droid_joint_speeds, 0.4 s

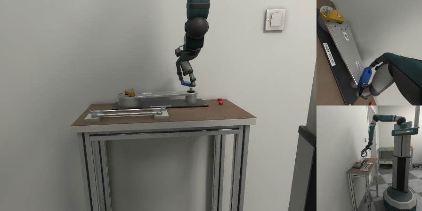R joints 72 71 98 -29 -23, 238 -530 950, -19 -16 -97, 60 -80 1, 49, tips 15 3 124, 15 89 126, 6 45 63. Torso joints 936. Base. Camera 154 378 1083, 22 -94 -25, -98 -22 -2

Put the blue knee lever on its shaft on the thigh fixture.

[0.07, 0.01, -0.03, 0.04, 0.01, 0.64, 0.000, 0.000, 0.000, 0.000, 0.000, 0.000, 0.000, 0.000, 0.000, 0.000, 0.000, 0.000, 0.000]
